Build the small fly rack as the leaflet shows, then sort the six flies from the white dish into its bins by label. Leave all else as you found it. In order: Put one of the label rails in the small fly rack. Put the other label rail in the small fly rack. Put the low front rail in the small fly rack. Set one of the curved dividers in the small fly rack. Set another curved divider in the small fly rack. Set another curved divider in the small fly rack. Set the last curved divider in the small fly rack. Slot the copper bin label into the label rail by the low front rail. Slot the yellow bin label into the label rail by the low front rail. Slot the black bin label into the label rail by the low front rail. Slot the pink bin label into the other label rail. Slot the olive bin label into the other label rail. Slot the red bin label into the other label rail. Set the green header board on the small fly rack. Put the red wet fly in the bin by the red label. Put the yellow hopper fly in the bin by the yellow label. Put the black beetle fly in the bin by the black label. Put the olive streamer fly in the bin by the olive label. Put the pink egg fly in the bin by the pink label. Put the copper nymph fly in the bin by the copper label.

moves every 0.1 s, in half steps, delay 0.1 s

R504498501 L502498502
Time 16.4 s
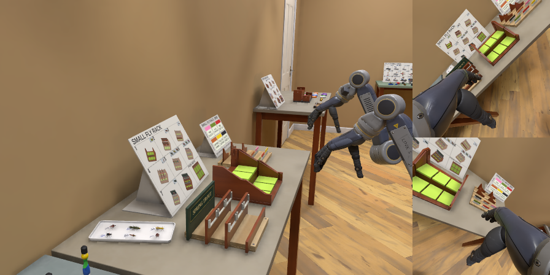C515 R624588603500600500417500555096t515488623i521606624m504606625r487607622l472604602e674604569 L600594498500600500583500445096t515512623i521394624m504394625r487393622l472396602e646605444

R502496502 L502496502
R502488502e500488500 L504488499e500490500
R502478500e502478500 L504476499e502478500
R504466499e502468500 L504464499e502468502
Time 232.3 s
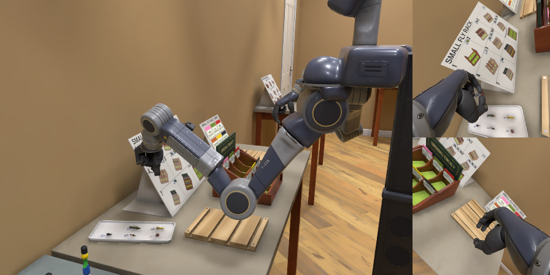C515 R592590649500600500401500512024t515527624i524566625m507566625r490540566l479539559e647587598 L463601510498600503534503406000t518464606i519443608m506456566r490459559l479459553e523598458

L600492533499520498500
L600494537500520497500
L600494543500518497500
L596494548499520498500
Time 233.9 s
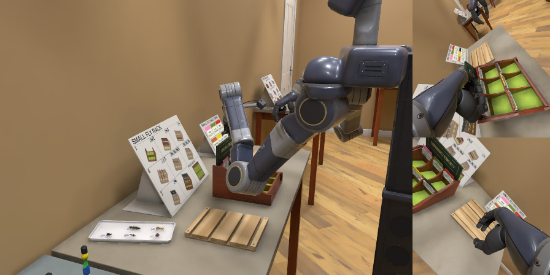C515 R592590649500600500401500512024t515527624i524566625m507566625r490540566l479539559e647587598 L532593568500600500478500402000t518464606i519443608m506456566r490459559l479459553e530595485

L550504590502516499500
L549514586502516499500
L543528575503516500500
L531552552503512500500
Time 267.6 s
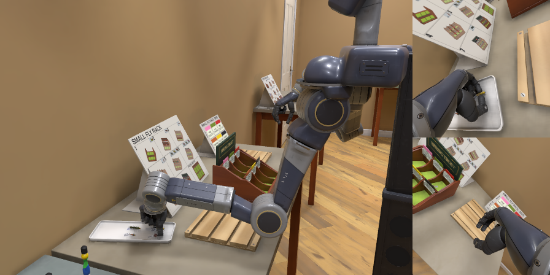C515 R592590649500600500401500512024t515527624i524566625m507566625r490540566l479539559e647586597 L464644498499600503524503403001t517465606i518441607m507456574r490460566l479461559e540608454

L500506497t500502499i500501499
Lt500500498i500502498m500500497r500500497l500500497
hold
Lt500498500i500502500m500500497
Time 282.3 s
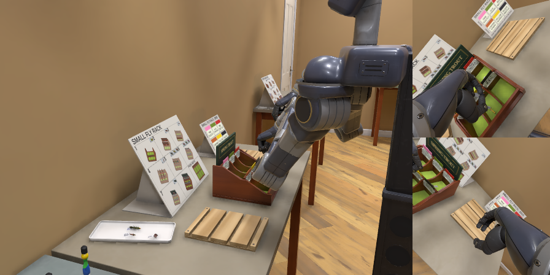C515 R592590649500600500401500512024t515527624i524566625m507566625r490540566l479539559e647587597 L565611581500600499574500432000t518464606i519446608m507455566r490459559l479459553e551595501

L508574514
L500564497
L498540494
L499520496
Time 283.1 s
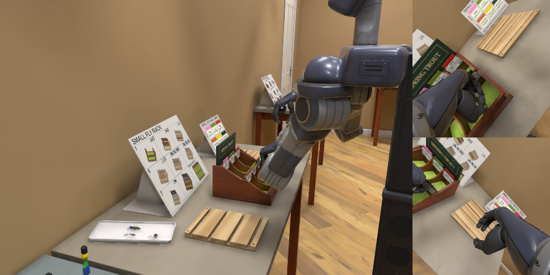C515 R592590649500600500401500512024t515527624i524566625m507566625r490540566l479539559e647587597 L568627588500600500574500433000t518464606i519446608m507455566r490459559l479459553e554596501

hold
hold
L500504497
L499512498
L499520498
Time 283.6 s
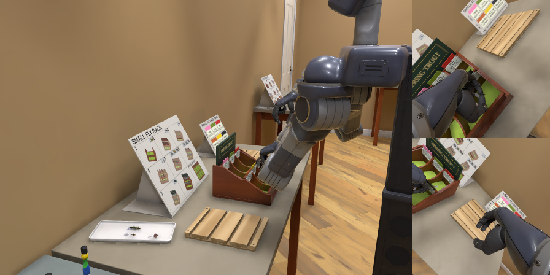C515 R592590649500600500401500512024t515527624i524566625m507566625r490540566l479539559e647587597 L568628588500600500574500433000t518464606i519446608m507455566r490459559l479459553e554597500

L498526497
L499524498
L499516498t500498499i500502499
L500508497t500499500i500501500
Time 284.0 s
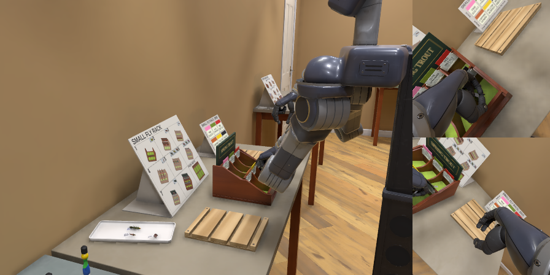C515 R592590649500600500401500512024t515527624i524566625m507566625r490540566l479539559e647587597 L567633588500600500574500433000t518464606i519446608m507455566r490459559l479459553e555597499

Lt500501500i500499500
Lt500502500i500498500
Lt500504501i500497499
Lt500504501i500496500
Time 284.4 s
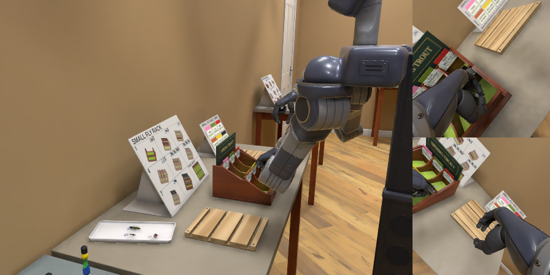C515 R592590649500600500401500512024t515527624i524566625m507566625r490540566l479539559e647587597 L567634588500600500574500433001t518466606i519444608m507455566r490459559l479459553e555598499

Lt500502500i499495500m500500502r500500502l500500502
Lt500499499i499496500m500501505r500501504
Lt500499499m500501505r500501505
Lm500501505r500501505l500500502
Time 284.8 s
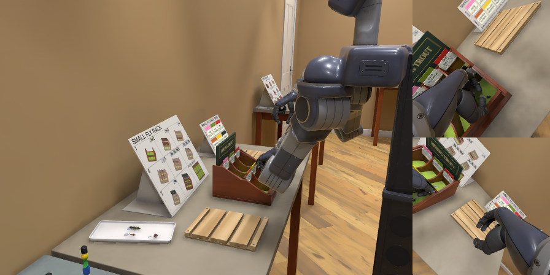C515 R592590649500600500401500512024t515527624i524566625m507566625r490540566l479539559e647587597 L567634588500600500574500433006t518468606i518439608m507456569r490459561l478459555e555598499

Lr500500502
Lr500500502
Lm500500501l500500502
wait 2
L500486497l501501502
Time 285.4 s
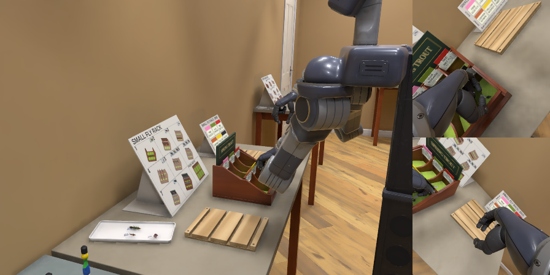C515 R592590649500600500401500512024t515527624i524566625m507566625r490540566l479539559e647587597 L567634588500600500574500433005t518468606i518439608m507457573r490460566l478460558e555598499

L500470497
L500448497l500501501
L501432494t500501500i500499500e490478523
L492420483
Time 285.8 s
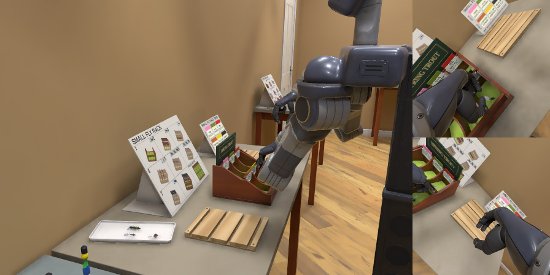C515 R592590649500600500401500512024t515527624i524566625m507566625r490540566l479539559e647587597 L567626588500600500574500433005t518468606i518439608m507457574r490460566l479461559e554597500

L479422466500502500500
L463448440500504500500l501500500
L452478419498506501500
L446494408498506501500
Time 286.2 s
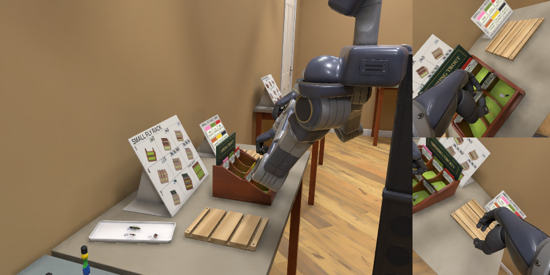C515 R592590649500600500401500512024t515527624i524566625m507566625r490540566l479539559e647587597 L561612579500600501573500431006t518468606i518438608m507457574r490460566l479461559e550596499

L447502405500506500500
L448508407500508500500
L448512407498508501500
L446514408498506501500
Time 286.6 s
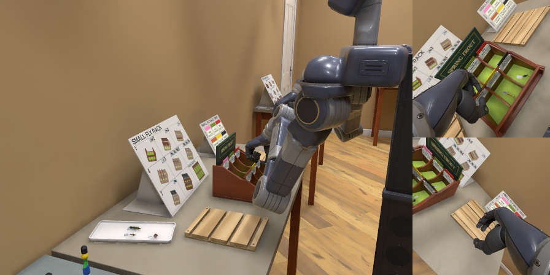C515 R592590649500600500401500512024t515527624i524566625m507566625r490540566l479539559e647587597 L548613556500600501568500427006t518468606i518438608m507457574r490460566l479461559e549608475

L443514410501506502500
L440514413501506502500
L435512413498506501500
L430512420498508501500
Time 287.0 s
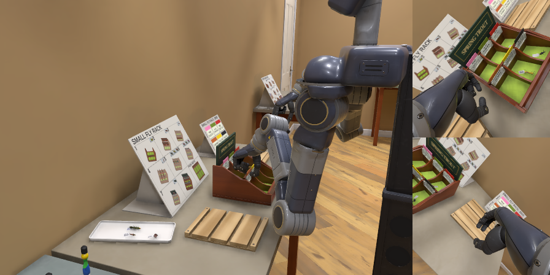C515 R592590649500600500401500512024t515527624i524566625m507566625r490540566l479539559e647586597 L536616539500600501565501424006t518468606i518438608m507457574r490460566l479461559e558613459

L426514428501508502500
L421514431501506502500
L420514433498508501500
L415514439498508501500
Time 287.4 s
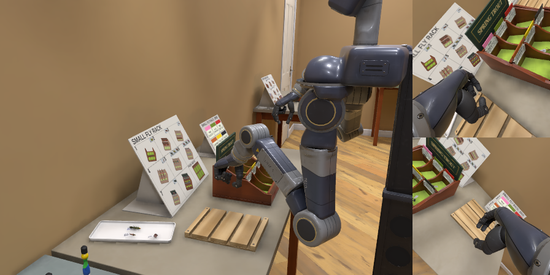C515 R592590649500600500401500512024t515527624i524566625m507566625r490540566l479539559e647586597 L519619524499600502561502421006t518468606i518438608m507457574r490460566l479461559e571614451

L409514445501506502500
L407516452501506502500
L403516457501508502500
L401514464500508500500
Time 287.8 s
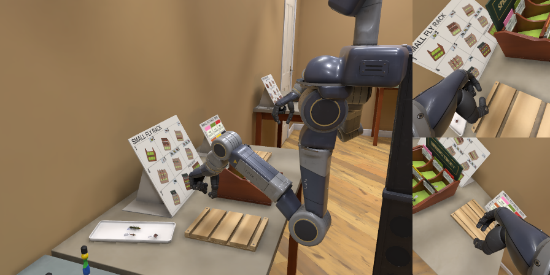C515 R592590649500600500401500512024t515527624i524566625m507566625r490540566l479539559e647586597 L496623511499600502556502417006t518468606i518438608m507457574r490460566l479461559e564614454

L402512469500506500500
L403512470501506502500e428486497
L403510470500506503500
L402510469500506503500
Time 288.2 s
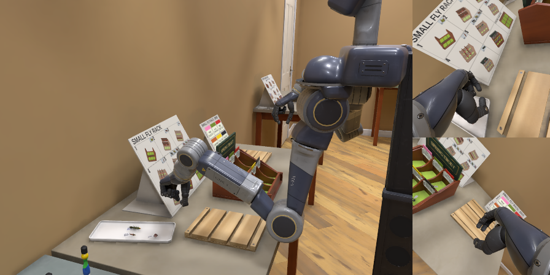C515 R592590649500600500401500512024t515527624i524566625m507566625r490540566l479539559e647586597 L477625506499600502552502414006t518468606i518438608m507457574r490460566l479461559e552612454

L400510470501506502500
L400514473501506502500
L404518475501506502500
L414526479501506502500
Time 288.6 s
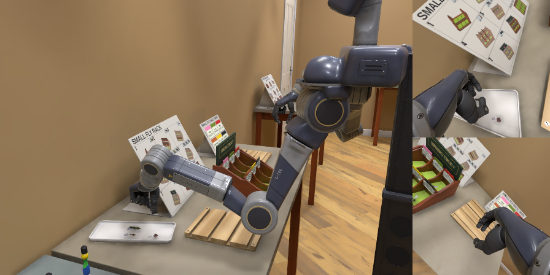C515 R592590649500600500401500512024t515527624i524566625m507566625r490540566l479539559e647586597 L452629499499600502547502412006t518468606i518438608m507457574r490460566l479461559e531603453

L430532483
L462532489501502502500
L490528497
L501516502
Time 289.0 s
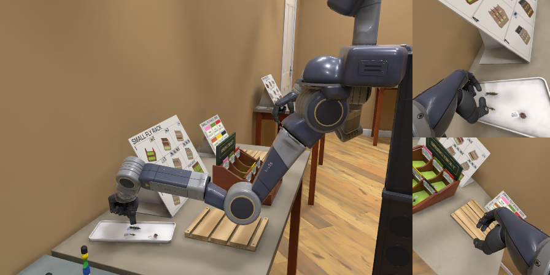C515 R592590649500600500401500512024t515527624i524566625m507566625r490540566l479539559e647587597 L441635497499600503545503411006t518468606i518438608m507457574r490460566l479461559e524599453

L503506500
hold
hold
hold
L505504504497500500500
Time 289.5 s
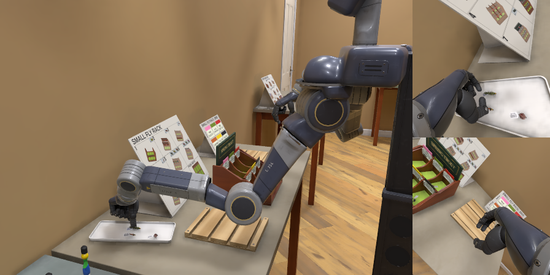C515 R592590649500600500401500512024t515527624i524566625m507566625r490540566l479539559e647587597 L442637497499600503545503411006t518468606i518438608m507457574r490460566l479461559e525599454

L510512507
L512522509496500498500
L510530507
L506528505
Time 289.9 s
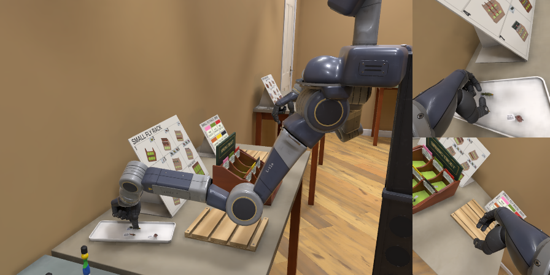C515 R592590649500600500401500512024t515527624i524566625m507566625r490540566l479539559e647586597 L443640499499600501545501411006t518468606i518438608m507457574r490460566l479461559e526600454

L503520500500500500500t500496500i500504500
L502510499i500505500
L502504499t500496500
Li501505500
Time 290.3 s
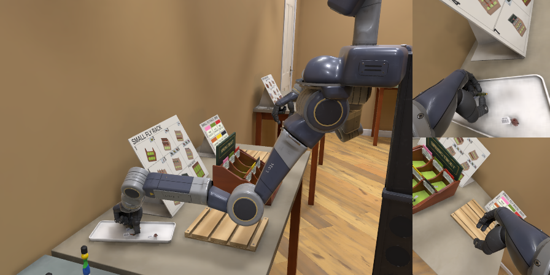C515 R592590649500600500401500512024t515527624i524566625m507566625r490540566l479539559e647586597 L444644500500600500545500411002t518466606i518441608m507457574r490460566l479461559e526600455

Lt500501499i500501499
L500502497t500499499i500502499m500500498r500500497l500500498
Lm500500497
Lt500497499i500502500m500500497r500500497l500500497
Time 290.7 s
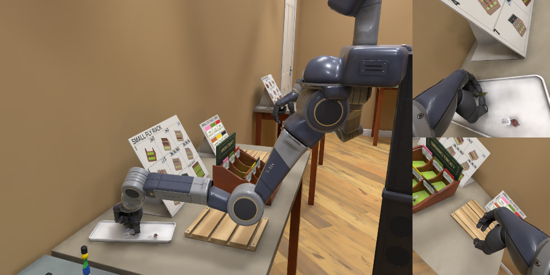C515 R592590649500600500401500512024t515527624i524566625m507566625r490540566l479539559e647586597 L444644500500600500545500411002t517466606i518442607m507457573r490460565l479461559e526600455

Lm500500497r500500497
Li500503500m500500497l500500498
Lm500500497r500500497l500499498
L500500497t501497499m500500497r499499498l500499498
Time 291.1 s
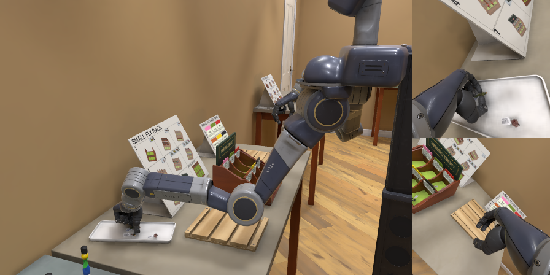C515 R592590649500600500401500512024t515527624i524566625m507566625r490540566l479539559e647586597 L444644500500600500545500411001t517465606i518443607m507457569r491460561l479461556e526600455

L502494496m500499498l500499498
L502484496
L500466497t500497499r500499499
L503452498t500498499r500499500l501500500
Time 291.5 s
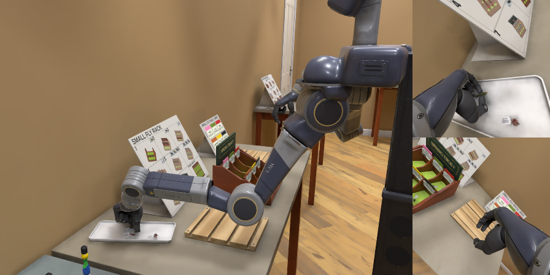C515 R592590649500600500401500512024t515527624i524566625m507566625r490540566l479539559e647587597 L444642500500600500545500411001t518465606i518443608m507456566r490459559l478459554e526600455

L530442503500504500500m500500501l501500501
L557440510500510500500r500500501
L581448515500514500500m500500502
L594456519499518498500
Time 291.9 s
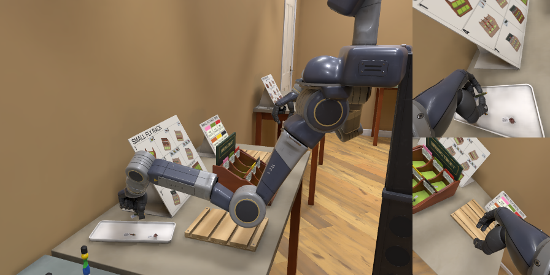C515 R592590649500600500401500512024t515527624i524566625m507566625r490540566l479539559e647586597 L450631501499600500542500409001t518465606i518443608m507456567r490458560l479459554e529602454

L603464521499518498500
L604468522500518497500t500497499
L604470525500518497500m500500499
L601470525500520497500i501504498r500500499
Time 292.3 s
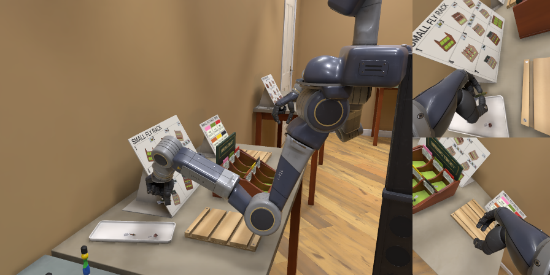C515 R592590649500600500401500512024t515527624i524566625m507566625r490540566l479539559e647586597 L471623506499600500530500405001t518465606i518443608m507456568r490459560l479459554e539607454

L599470529499520498500m500500498l500500499
L595470534499520498500
L592470539500520497500
L588470544500520497500
